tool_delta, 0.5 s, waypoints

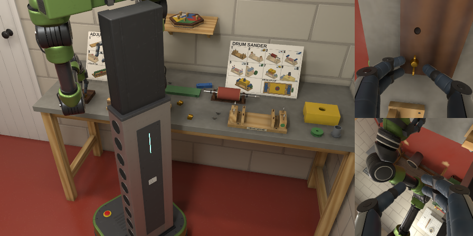R -414 817 1669, -57 52 -63, 76 63 -16, 26, tips 0 -22 146, 12 21 147, -12 21 147. L -549 1047 1677, -1 100 -6, 22 6 97, 30, tips 0 24 146, 12 -23 147, -12 -23 147. Base. Camera 1102, 0 59 81, 100 1 0

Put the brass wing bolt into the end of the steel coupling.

R500500500500500500499t500500500i500500500m500500500 L501501514500500500500i500500500m500500500 B500500500
